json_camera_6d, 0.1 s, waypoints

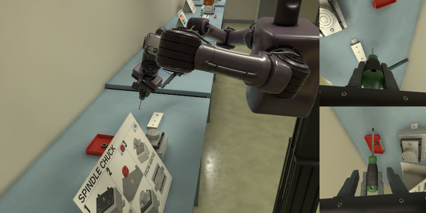R -9 -110 1234, -68 72 12, 71 69 -14, 55. L -66 -63 1203, -18 48 86, -79 -59 16, 31. Base. Camera 741, 0 -89 -45
{"right": {"position": [-0.009, -0.110, 1.234], "rotation": [0.179, 0.009, 0.984, 0.712, 0.689, -0.136], "gripper": 0.055}, "left": {"position": [-0.066, -0.063, 1.203], "rotation": [-0.585, 0.650, -0.485, -0.790, -0.591, 0.162], "gripper": 0.031}, "base": [0.000, 0.000, 0.000]}

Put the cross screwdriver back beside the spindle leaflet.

{"right": {"position": [-0.023, -0.097, 1.232], "rotation": [0.240, 0.089, 0.967, 0.695, 0.680, -0.234], "gripper": 0.055}, "left": {"position": [-0.066, -0.064, 1.203], "rotation": [-0.589, 0.646, -0.485, -0.789, -0.591, 0.172], "gripper": 0.000}, "base": [0.000, 0.000, -0.001]}
